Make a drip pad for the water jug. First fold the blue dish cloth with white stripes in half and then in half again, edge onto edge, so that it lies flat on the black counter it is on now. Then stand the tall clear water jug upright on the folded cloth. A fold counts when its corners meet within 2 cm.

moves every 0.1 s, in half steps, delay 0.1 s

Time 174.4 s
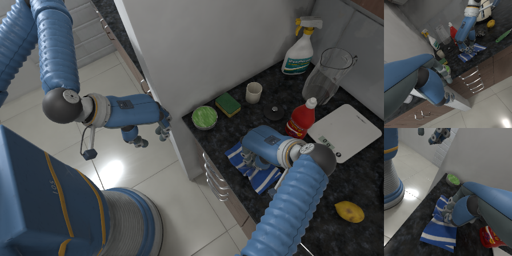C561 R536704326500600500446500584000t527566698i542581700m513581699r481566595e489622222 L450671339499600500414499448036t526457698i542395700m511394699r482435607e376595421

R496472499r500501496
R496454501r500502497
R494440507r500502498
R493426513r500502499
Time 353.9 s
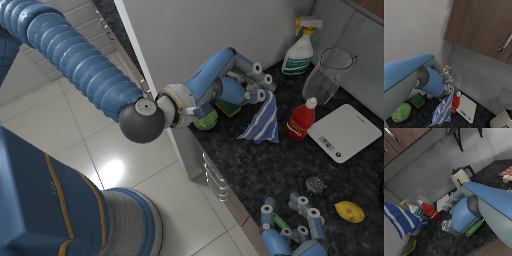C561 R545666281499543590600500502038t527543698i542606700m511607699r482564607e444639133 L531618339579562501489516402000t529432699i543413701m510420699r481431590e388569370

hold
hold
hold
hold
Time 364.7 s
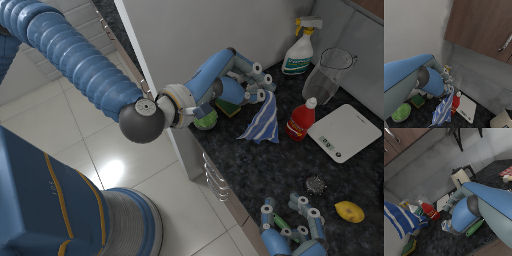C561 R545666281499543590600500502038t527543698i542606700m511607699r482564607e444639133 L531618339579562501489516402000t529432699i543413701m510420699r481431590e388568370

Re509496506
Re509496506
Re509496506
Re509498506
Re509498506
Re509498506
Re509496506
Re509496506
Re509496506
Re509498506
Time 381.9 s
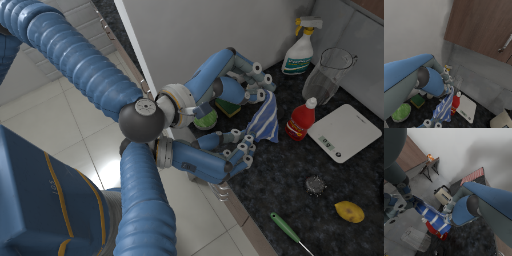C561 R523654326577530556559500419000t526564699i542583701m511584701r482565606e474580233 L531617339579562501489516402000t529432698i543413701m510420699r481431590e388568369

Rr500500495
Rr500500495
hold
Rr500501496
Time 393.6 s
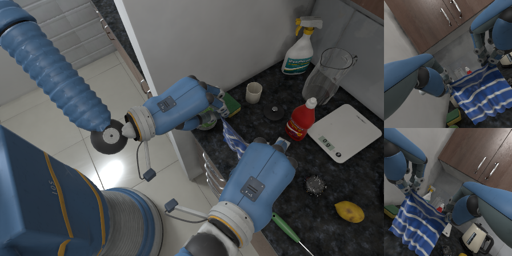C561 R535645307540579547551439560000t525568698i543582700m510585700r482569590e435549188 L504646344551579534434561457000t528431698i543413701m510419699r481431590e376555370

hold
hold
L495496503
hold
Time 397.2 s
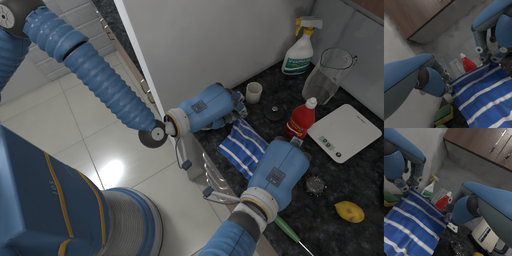C561 R554674321539580546551439561000t525568698i543582700m510585700r482569590e461565208 L523674360550580534433561457000t528431698i543413701m510419699r481431590e392574373

R551528544 L551526544
R539532534 L539532534
R523536522 L523536524e530554512
R504540507 L506542510
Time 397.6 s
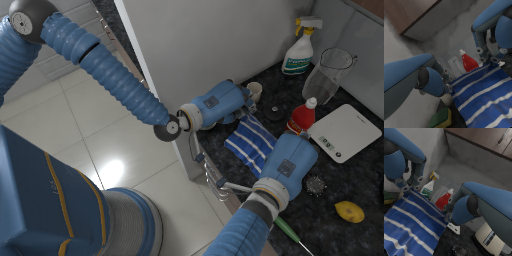C561 R562680328539580546551440561000t525568698i543582700m510585700r482569590e468572215 L531680367550580534433560457000t528431698i543413701m510419699r481431590e396580375

R494538499 L494538500
R491528496 L491528496
hold
hold
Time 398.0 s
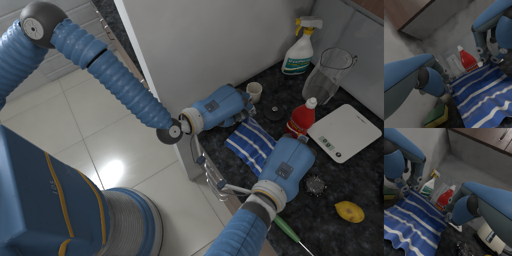C561 R562686328540579547551439560000t525567698i543582700m510585700r482569590e471575217 L531686367551579534434561457000t528431698i543413701m510419699r481431590e398585376

hold
R496496501
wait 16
R483504485 L483506487
R470514470 L468516471
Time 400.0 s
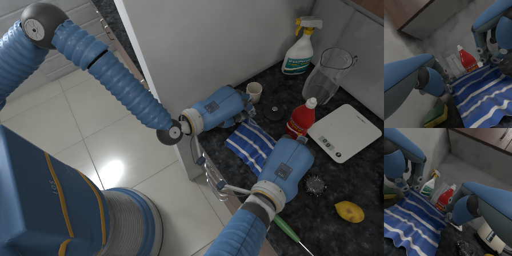C561 R562686328540579547551439560000t525567698i543581700m510585700r482569590e471576218 L531686367551579534434561457000t528431698i543413701m510419699r481431590e399585376

R459524459 L457526456498500501500
R455528458498498501500 L454528451
R454530460495498505500 L455534456497500505500
R453532464492496506500 L458538461496500507500
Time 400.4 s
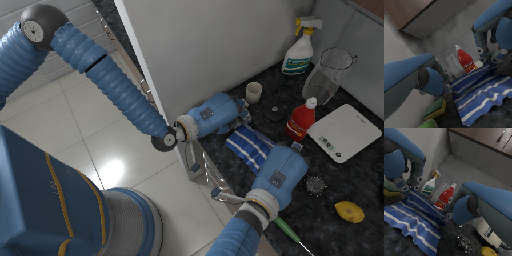C561 R557689323540579547551438560000t525567698i543581700m510585700r482569590e470575214 L526689362552579533434561457000t528431698i543413701m510419699r481431590e399585374

R456530468492496506500 L461536466496500509500
R457530473492496506500 L465532466496500509500
R460528478492496506500 L471528468496498509500
R461528482 L475526469496498507500
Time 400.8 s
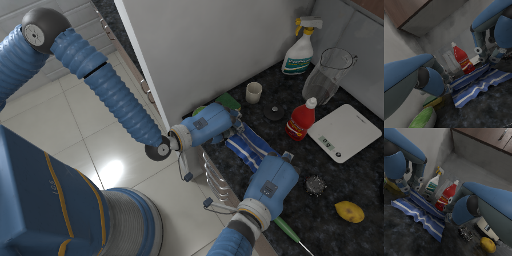C561 R551695317537581545551442563000t525567698i543581700m510585700r482569590e470575211 L520696355549582531431558456000t528431698i543413701m510419699r481431590e400586372

R465526485493498504500 L477526469496500507500
R467524485495498505500 L477524469496500507500
R476516490495498505500 L483516479
hold
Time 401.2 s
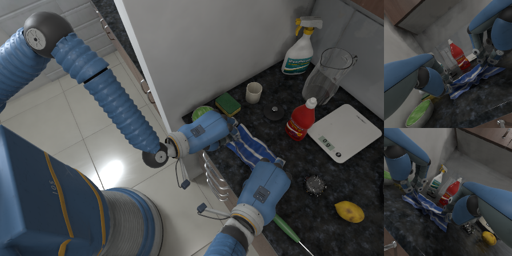C561 R545700314535584542552445566000t525567698i543581700m510585700r482569590e469575211 L516701350545584530429554454000t528431698i543413701m510419699r481431590e401587370

hold
L496498499
hold
hold
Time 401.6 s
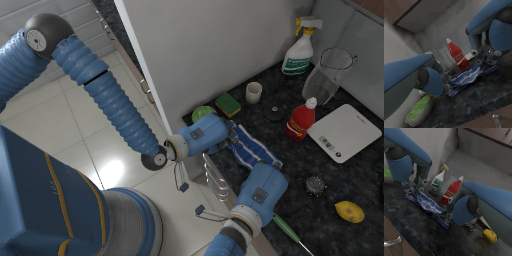C561 R544702313533585541553447566000t525567698i543581700m510585700r482569590e469574210 L515702349544585529429553454000t528431698i543413701m510419699r481431590e402588369

hold
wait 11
R496500501 L498500500e509524515
R496504501 L498504500e511532523
R498506501 L498508500e513540530
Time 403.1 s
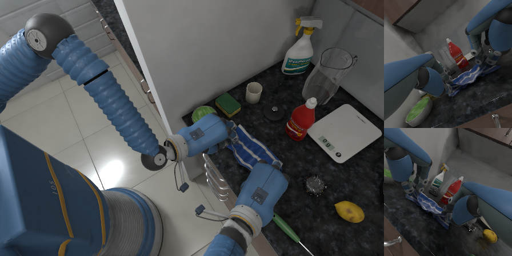C561 R543702313533585541553447567000t525567698i543581700m510585700r482569590e469574210 L515702348544585529429553454000t528431698i543413701m510419699r481431590e402588369

R498506501e515522498 L498510501e512540528
R498504500
hold
L498500501
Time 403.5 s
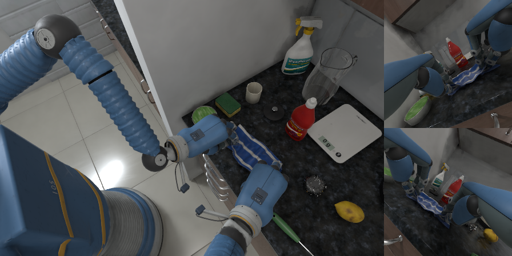C561 R543703313533585541553447567000t525567698i543581700m510585700r482569590e470576210 L515704348544585529429553454000t528431698i543413701m510419699r481431590e403592374

hold
R498496501
hold
hold
hold
R498496501
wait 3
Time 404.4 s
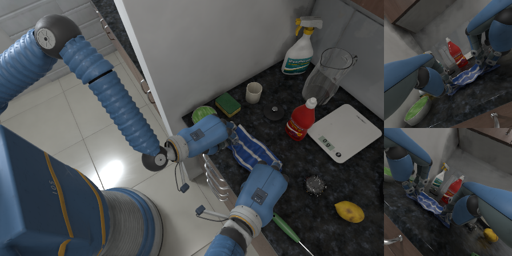C561 R544704313533585541553447567000t524567698i543581700m510585700r482569590e470576210 L515704348544585529429553454000t528431698i543413701m510419699r481431590e403593374

hold
R498498501
hold
R498500501
R498502500
hold
R498500500
R500500498 L495500503
R501500496 L495500505
R503500495 L492500506
R504500493 L492500508
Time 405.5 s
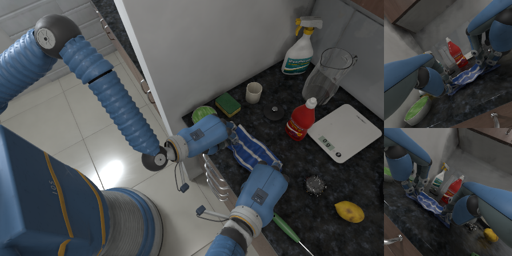C561 R544704313533585542553447567000t525567698i543581700m510585700r482569590e470576209 L515704349544585529429553454000t528431698i543413701m510419699r481431590e403593374

R504500493 L491500510
R504500493 L491500510
R504500493 L491500510
R504498493 L492500508
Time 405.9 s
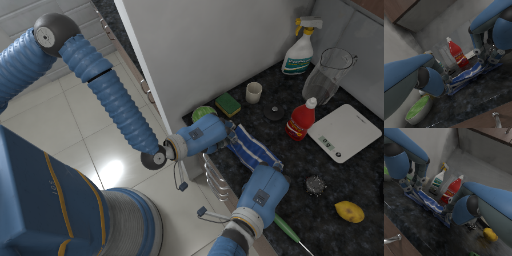C561 R545704312533585542553447567000t525567698i543581700m510585700r482569590e471577208 L514704350544585529429553454000t528431698i543413701m510419699r481431590e402592375

L492500506
hold
R499500498
hold
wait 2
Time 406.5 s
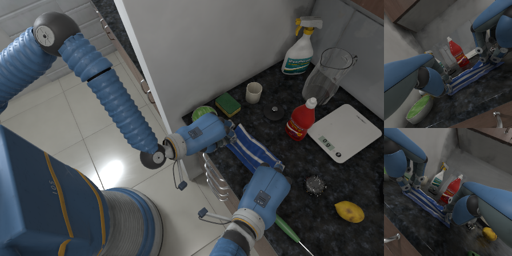C561 R545704311533585542553447566000t525567698i543581700m510585700r482569590e471577208 L514704350544585529429553454000t528431698i543413701m510419699r481431590e402592376

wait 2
R498490500 L495490503
R496482499 L498482501
R496472499 L498472501
R495468503 L498468501
R495474503 L496474501
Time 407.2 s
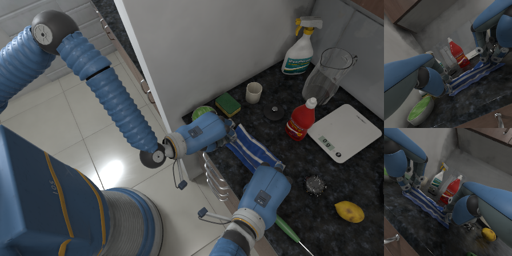C561 R545702311533585541553447567000t525567698i543581700m510585700r482569590e470576207 L514701350544585529429553454000t528431698i543413701m510419699r481431590e401591376

hold
R498492501 L498492501
hold
hold
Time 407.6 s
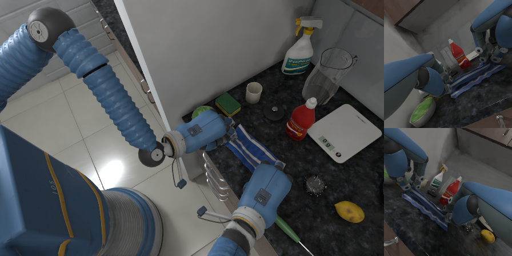C561 R545699312533585541553447567000t525567698i543581700m510585700r482569590e468574207 L513699350544585529429553454000t528431698i543413701m510419699r481431590e400589376

hold
Rt505529487i495486494m500486492r500500501 Lt502470487i496517493m500512493r501501501
R498494500t504509495i498504500m500499497r500498507 L496494501t500491495i498503497m501498497r501503507
Rt502486499i498509498m500514499r500496511 Lt498515499i499486500m501482500r500500510
Rt502478500i501521500m500519500r500498509 Lt498522500i499483499m500481500r500503513
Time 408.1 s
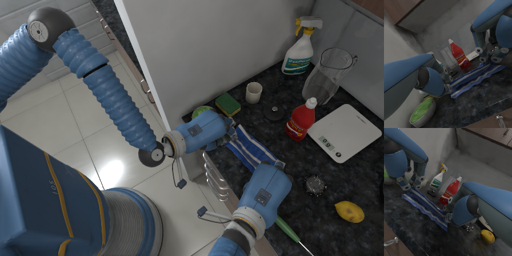C561 R545699312533585541553447567000t525567698i543582700m511586699r482568592e468574207 L513699350544585529429553454000t529431698i543413701m511418699r481432592e400589376

Rt501475501i499521500m500519501r500499509 Lt497528501i499483499m500478502r500502511
Rt500486501i500515501m500509501r500499507 Lt499515501i500492500m500489501r500502506
Rt500496500i499505500m500502500r500499505 Lt499505500i500498500m500496500r500501502
Rm500499500 Lt500499500m500501500
